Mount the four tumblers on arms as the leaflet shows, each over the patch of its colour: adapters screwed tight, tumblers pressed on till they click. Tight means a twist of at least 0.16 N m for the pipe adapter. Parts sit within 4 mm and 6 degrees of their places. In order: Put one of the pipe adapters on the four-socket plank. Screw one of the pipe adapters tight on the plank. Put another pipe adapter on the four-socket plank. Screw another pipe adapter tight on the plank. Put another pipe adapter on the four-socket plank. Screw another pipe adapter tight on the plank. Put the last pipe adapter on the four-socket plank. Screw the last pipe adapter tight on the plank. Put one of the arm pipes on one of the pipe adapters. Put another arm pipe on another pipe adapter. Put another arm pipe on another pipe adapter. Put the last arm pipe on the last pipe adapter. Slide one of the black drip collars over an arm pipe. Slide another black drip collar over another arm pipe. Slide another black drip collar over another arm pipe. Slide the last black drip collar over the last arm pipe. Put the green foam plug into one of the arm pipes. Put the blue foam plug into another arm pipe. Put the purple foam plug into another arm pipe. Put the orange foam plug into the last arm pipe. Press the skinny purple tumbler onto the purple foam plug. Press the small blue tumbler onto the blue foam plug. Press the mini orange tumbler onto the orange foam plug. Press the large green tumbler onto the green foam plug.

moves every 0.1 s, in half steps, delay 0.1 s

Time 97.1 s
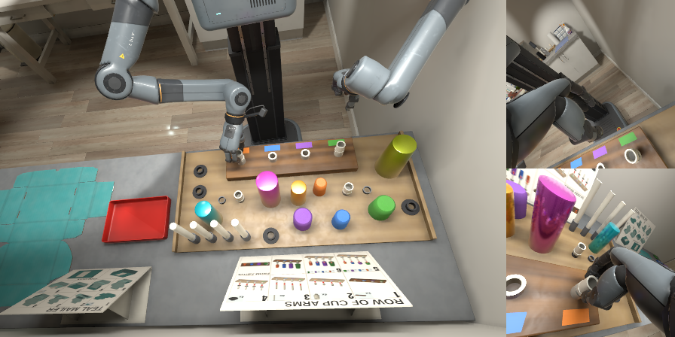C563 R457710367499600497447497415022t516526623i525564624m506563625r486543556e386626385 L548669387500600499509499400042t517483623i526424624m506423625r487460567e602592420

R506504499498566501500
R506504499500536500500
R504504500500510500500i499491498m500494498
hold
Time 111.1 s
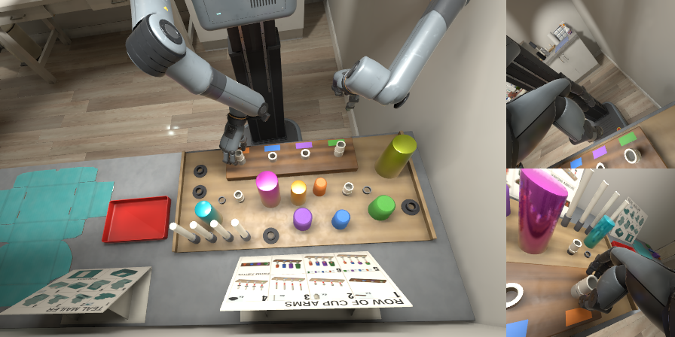C563 R458711367500600500454500411043t517517623i526577625m506576625r487540566e440586363 L548669387500600499509499400042t517483623i526424624m506423625r487460567e602592420

R500500500500430500500
R500500500500462500500
hold
hold
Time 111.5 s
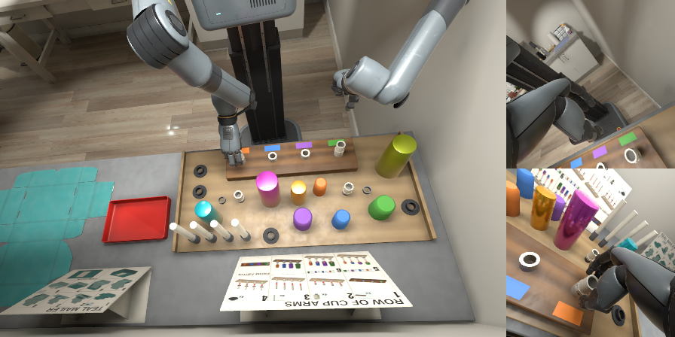C563 R458711368500600500495500400043t517517623i526577625m506576625r487540566e443582363 L548669387500600499509499400042t517483623i526424624m506423625r487460567e602592420

hold
R500498500t500503500i500497500m500496500
R501496502498500501500t500509500i499491500m500491500
R501498502t500511500i499488500m500488500
R500502500t500511500i499488500m500487500
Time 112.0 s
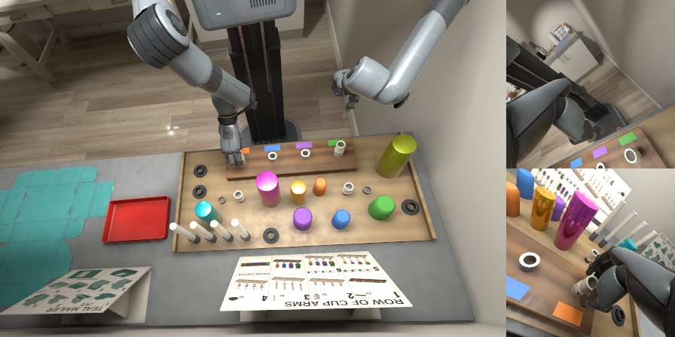C563 R458711367500600500495500400036t517520623i526573625m506572625r487540566e443582364 L548669387500600499509499400042t517483623i526424624m506423625r487460567e602592420

Rt500510500i499495500m500494500
R500502500500504500500t501503499i500498499m500499499
R501502502502520499500t502511497i500495498m500496497r500500498
R498502501502540499500t502518494i499491497m500491495r500500497
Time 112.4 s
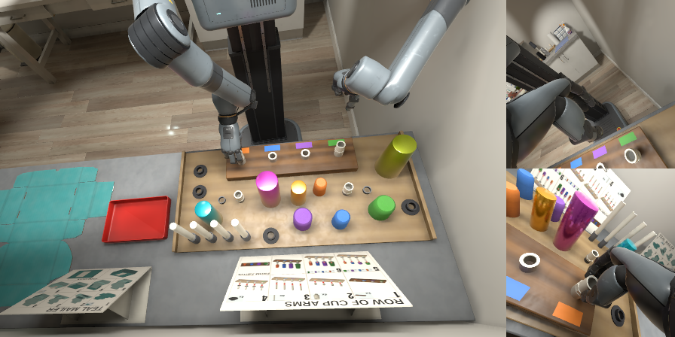C563 R458711367500600499494499400023t516526624i525566625m506565626r487540566e443582364 L548669387500600499509499400042t517483623i526424624m506423625r487460567e602592420

R498502501500562500500t502519494i499490497
R501502502500580500500t502520494i499488497m500489496r500500497
R499500503500596500500r500500497
R499500503502604499500t503520494r500500497
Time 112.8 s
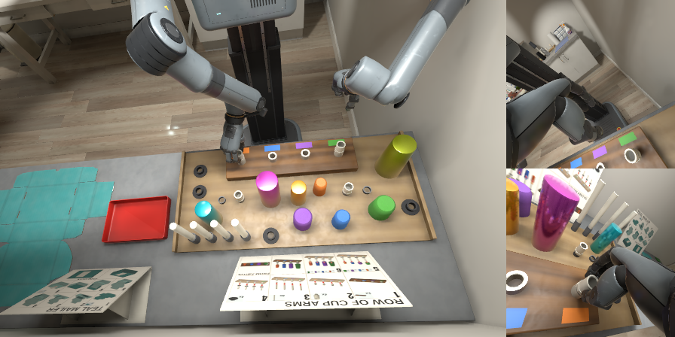C563 R458711367500600499453499412021t516527623i525566625m506564624r487540563e439587363 L548669387500600499509499400042t517483623i526424624m506423625r487460567e602592420

R499500503502606499500r500500497
R500500504501606497500
R502500504499608498500r500501497
R502500504502608499500
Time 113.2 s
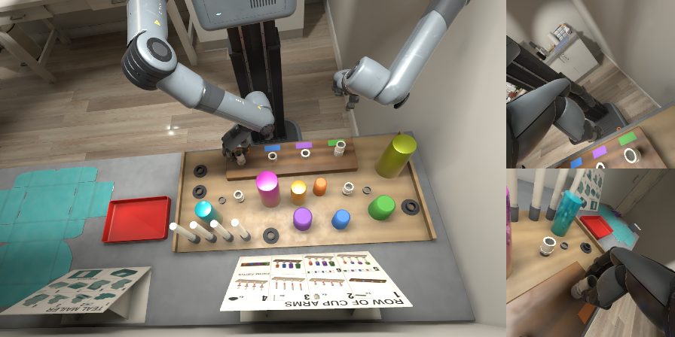C563 R458711367500600499404500471021t516527623i525566625m506564625r487540559e431596362 L548669387500600499509499400042t517483623i526424624m506423625r487460567e602592420

R502500506502606499500
R502500506501606497500r500501499
R502500506499606498500
R504500505499606498500
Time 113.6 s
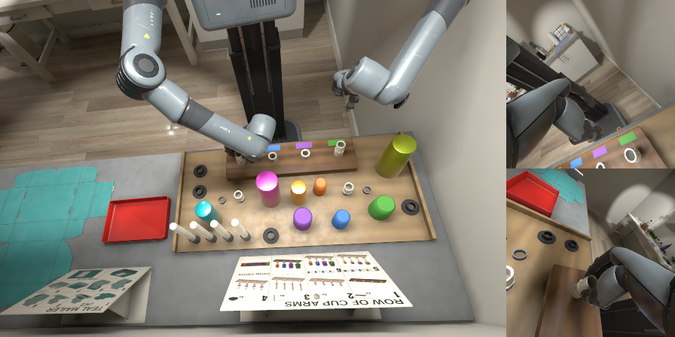C563 R458711367499600500413500550021t517527623i525566625m506563624r487542557e420604363 L548669386500600499509499400042t517483623i526424624m506423625r487460567e602592420

R504498505501606497500
R504498505501606497500
R503498503499608498500
R503498503499606498500
